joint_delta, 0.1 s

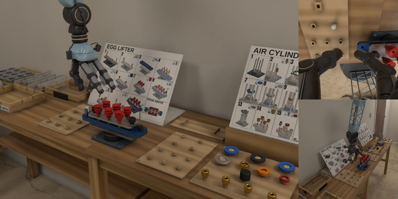R joints -32 71 -18 98 48 20 76, 656 170 943, -1 -5 -100, -13 -99 5, 25, tips 0 -25 176, 30 125 157, 0 23 178, -30 125 157. Torso joints 881. Base. Camera -279 -722 1381, 79 50 -36, 53 -85 -1

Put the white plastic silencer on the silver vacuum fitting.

R512500516490467492442499t500500500i500500500m500500500r500500500 B500500500
